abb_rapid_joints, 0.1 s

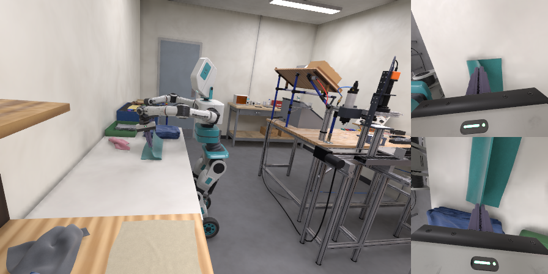R joints 100 22 -102 72 -69 94 -42, 495 -129 931, -22 -1 -98, 97 1 -22, 3. L joints 106 40 -112 75 112 -94 -58, 498 286 931, -23 0 -97, 97 1 -23, 2. Torso joints 332. Base. Camera 392 1734 1455, -19 -94 -29, -98 17 9
T_ROB_R: MoveAbsJ [100.1,22.2,-101.9,72.4,-69.2,94.0,-42.0], vmax, fine, tool0;
T_ROB_R: g_MoveTo 2.9;
T_ROB_L: MoveAbsJ [105.8,40.0,-111.5,74.9,111.6,-93.5,-58.0], vmax, fine, tool0;
T_ROB_L: g_MoveTo 2.5;
Set_torso [331.7];
Set_base [0.0,0.0,0.0];

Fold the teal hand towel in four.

T_ROB_R: MoveAbsJ [97.0,17.4,-102.4,61.1,-69.8,95.3,-48.3], vmax, fine, tool0;
T_ROB_R: g_MoveTo 0.0;
T_ROB_L: MoveAbsJ [101.5,34.4,-111.1,63.6,111.6,-94.5,-63.4], vmax, fine, tool0;
T_ROB_L: g_MoveTo 0.1;
Set_base [0.0,0.1,0.0];
